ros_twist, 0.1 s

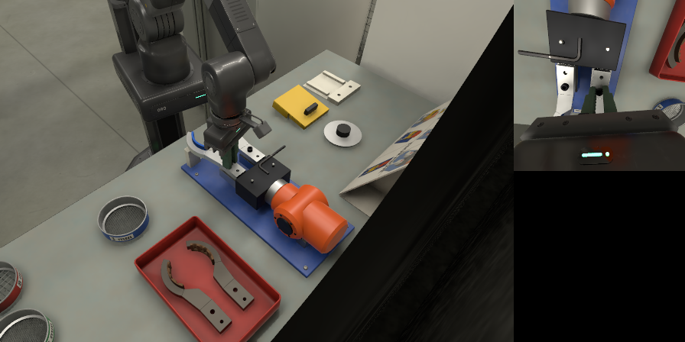R 547 -32 98, 0 -1 -100, 46 -89 1, 12. Base. Camera 1059 -277 723, -55 34 -76, 51 86 2

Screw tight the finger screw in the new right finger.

twist: {linear: {x: 0.000, y: 0.000, z: 0.000}, angular: {x: 0.00, y: -0.01, z: -0.52}}
gripper: {position: 0.009}
cmd_vel: {linear: {x: 0.000, y: 0.000}, angular: {z: 0.00}}
